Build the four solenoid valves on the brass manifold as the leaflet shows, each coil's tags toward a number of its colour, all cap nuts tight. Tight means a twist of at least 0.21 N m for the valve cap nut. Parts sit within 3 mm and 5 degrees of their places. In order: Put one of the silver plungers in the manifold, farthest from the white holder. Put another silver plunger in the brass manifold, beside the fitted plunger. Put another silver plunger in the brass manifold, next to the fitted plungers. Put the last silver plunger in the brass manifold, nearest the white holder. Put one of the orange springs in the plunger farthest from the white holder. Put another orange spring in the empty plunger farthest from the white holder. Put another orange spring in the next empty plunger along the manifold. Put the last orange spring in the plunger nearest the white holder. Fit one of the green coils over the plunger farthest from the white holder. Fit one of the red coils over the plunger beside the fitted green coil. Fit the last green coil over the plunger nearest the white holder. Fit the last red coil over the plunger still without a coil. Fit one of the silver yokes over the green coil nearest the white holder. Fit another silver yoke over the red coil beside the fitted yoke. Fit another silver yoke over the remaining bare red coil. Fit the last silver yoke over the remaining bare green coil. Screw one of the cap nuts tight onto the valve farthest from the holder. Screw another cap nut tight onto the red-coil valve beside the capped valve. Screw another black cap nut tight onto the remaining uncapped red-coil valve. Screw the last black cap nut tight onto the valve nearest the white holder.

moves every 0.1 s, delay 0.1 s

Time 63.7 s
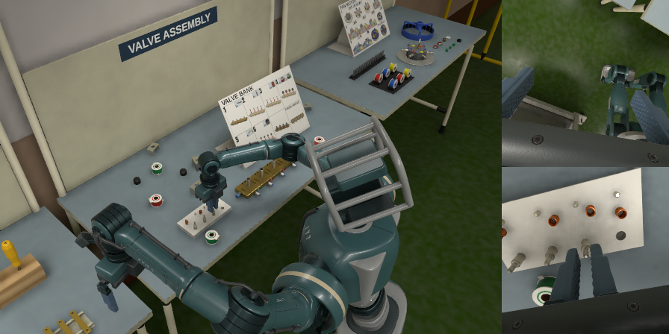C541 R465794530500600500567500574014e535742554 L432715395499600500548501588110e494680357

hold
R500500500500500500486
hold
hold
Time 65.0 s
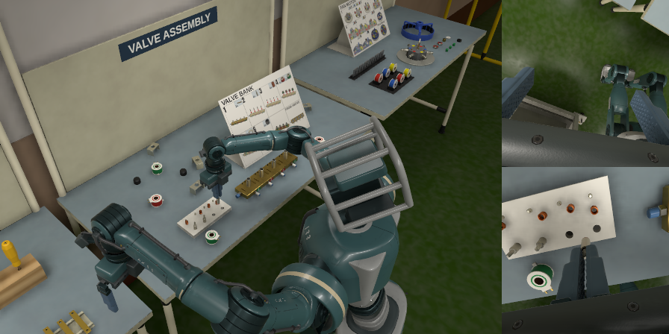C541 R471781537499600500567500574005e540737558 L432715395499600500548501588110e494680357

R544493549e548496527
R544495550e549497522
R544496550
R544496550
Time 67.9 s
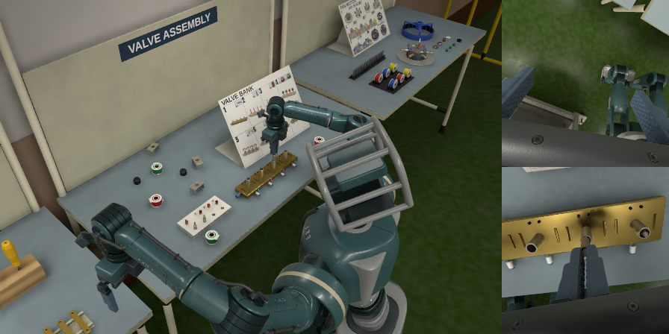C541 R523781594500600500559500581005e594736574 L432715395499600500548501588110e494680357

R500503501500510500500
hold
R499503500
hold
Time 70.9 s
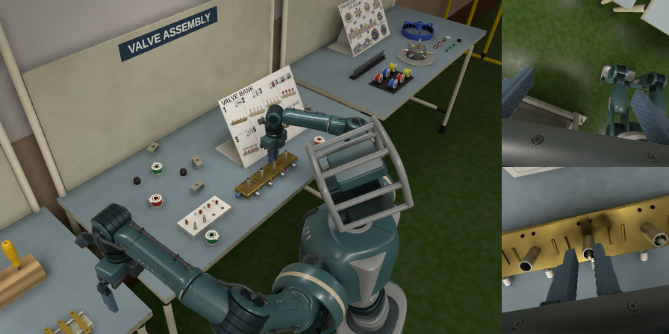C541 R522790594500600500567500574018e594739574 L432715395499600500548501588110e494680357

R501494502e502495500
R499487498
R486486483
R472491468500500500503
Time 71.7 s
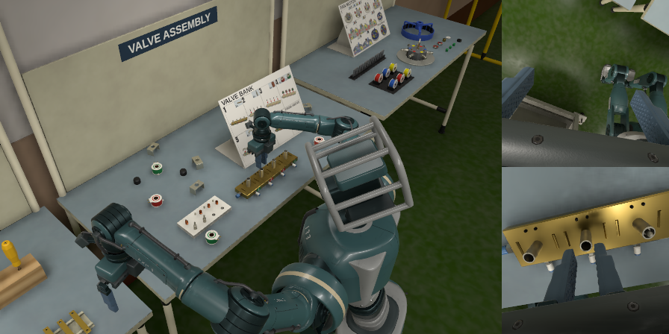C541 R507785578500600500567500574022e582738574 L432715395499600500548501588110e494680357

R459499454
R459500454
R459501454
R459501454
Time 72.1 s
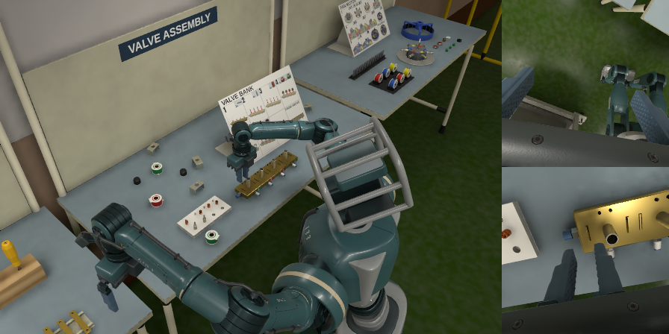C541 R489784557500600500567500574022e562738570 L432715395499600500548501588110e494680357

R459500453e454496476
R459500453
R459500455
R461502457
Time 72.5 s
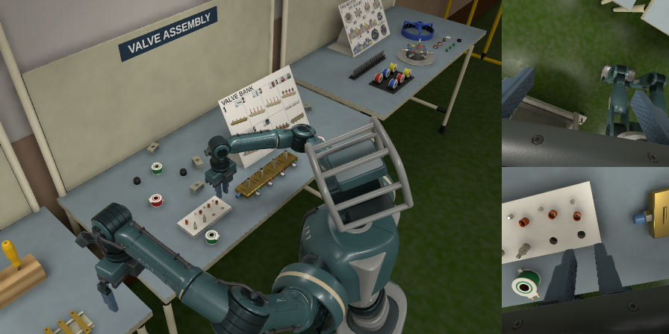C541 R469785534500600500567500574022e537737556 L432715395499600500548501588110e494680357

R470505466
R481507478
R491506490
R497504498
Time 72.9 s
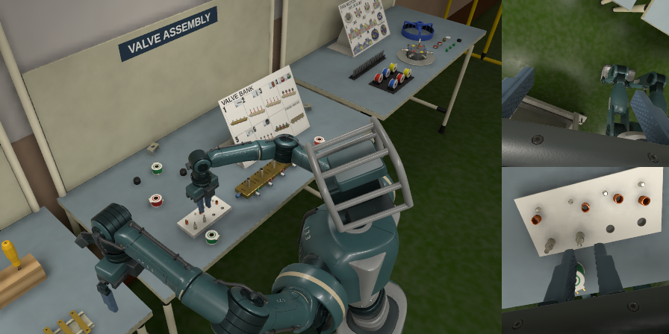C541 R457787522500600500567500574022e528738546 L432715395499600500548501588110e494680357

R499502500
R500501500
hold
hold
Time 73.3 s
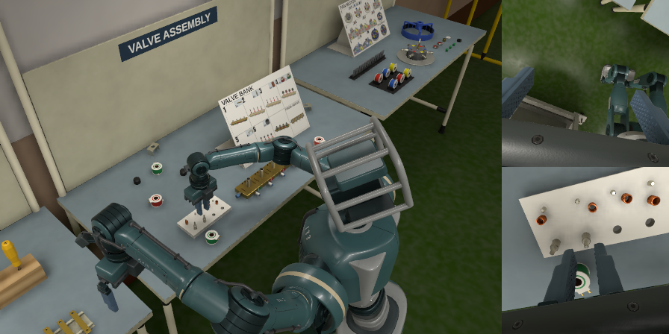C541 R457788521500600500567500574022e528739546 L432715395499600500548501588110e494680357

R501509500
R501517500
R501516501
R500509500500500500492
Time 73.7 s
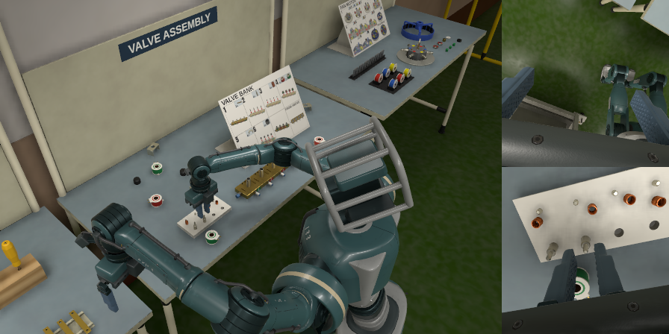C541 R457793521500600500567500574022e528741546 L432715395499600500548501588110e494680357

R500505500
hold
hold
R500500500500500500486
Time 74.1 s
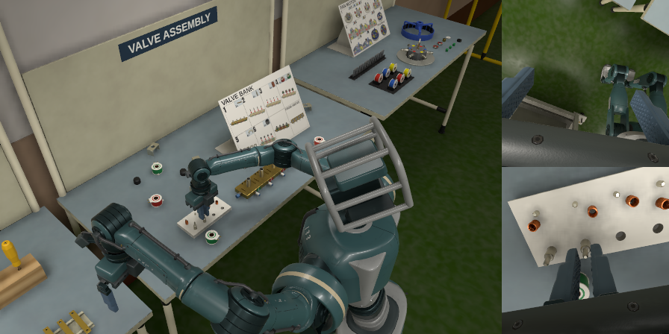C541 R457794521500600500567500574014e528742546 L432715395499600500548501588110e494680357

hold
hold
hold
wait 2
R500490500
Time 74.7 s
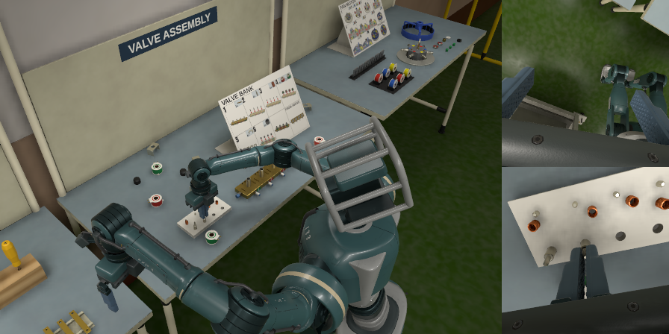C541 R457794521500600500567500574005e528742546 L432715395499600500548501588110e494680357

R502479502e500487502
R511473513e510483513
R522475525
R532481536
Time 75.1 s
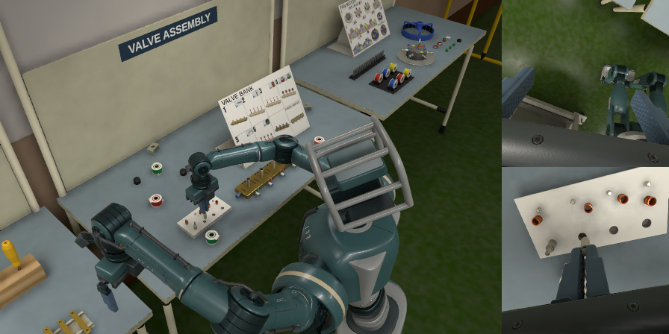C541 R460786525500600500567500574005e533737552 L432715394499600500548501588110e494681357

R537487543
R540491545
R540493545
R540493545e544497524
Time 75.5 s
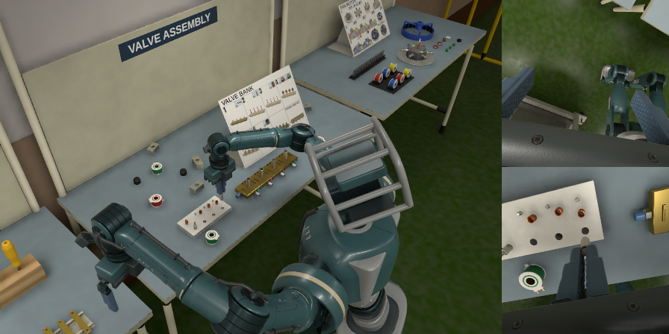C541 R477780543499600500567501574005e551736565 L432715395499600500548501588110e494681357

R540493544e543495519
R539493544e544497516
R539493545e542498512
R539493545e540497509
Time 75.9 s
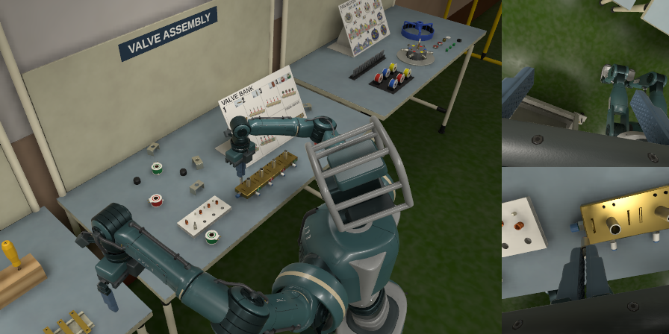C541 R494777563499600500567500574005e570735572 L432715395499600500548501588110e494680357

R537494541
R529499532
R519504522
R509505511
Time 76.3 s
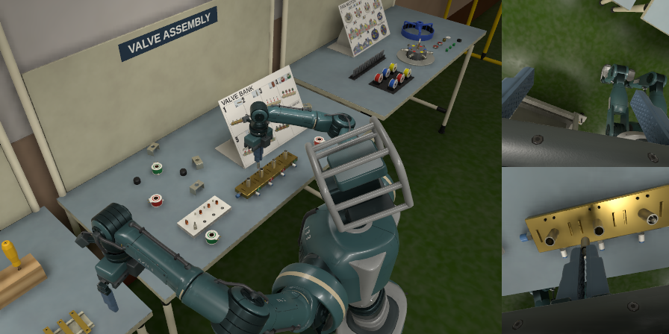C541 R509776579500600500567500574005e583735574 L432715395499600500548501588110e494680357

R502504503
hold
hold
hold
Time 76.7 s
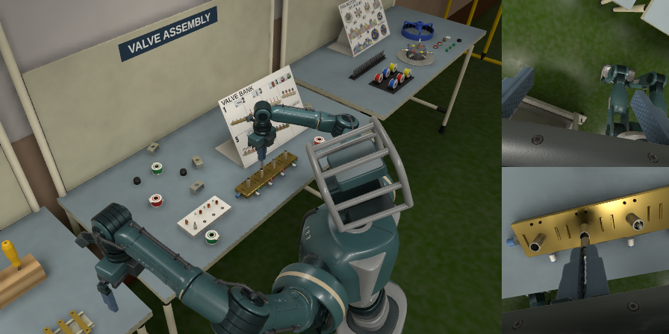C541 R510777580500600500567500574005e583735574 L432715395499600500548501588110e494680357

R500504499
R500507499
R500508500
R500506500
R500504500
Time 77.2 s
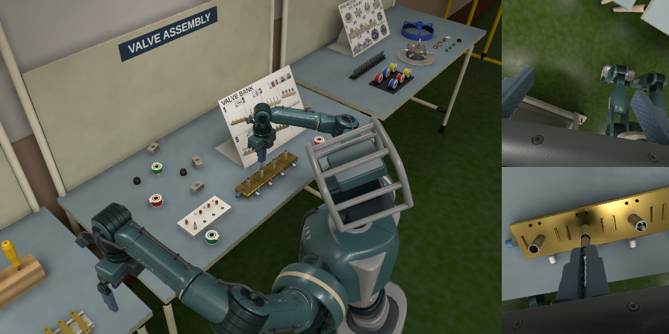C541 R510779580500600500567500574005e584736574 L432715395499600500548501588110e494680357

R500502500500499500500
R499501501500493500500
R499501501500488500500
R499501500500497500500
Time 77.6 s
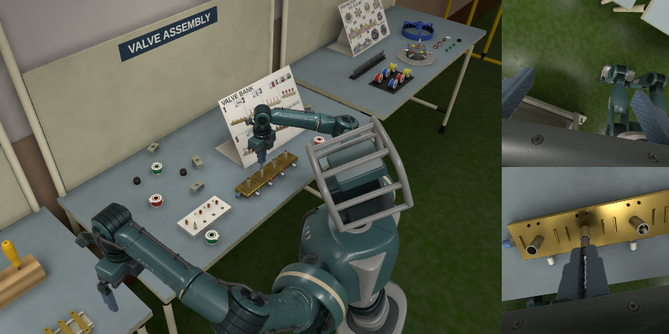C541 R510781580500600500562500579005e583737574 L432715395499600500548501588110e494680357

R500500499500508500500
R500500499500502501500
R501500500500492501500
R501500501500498500500
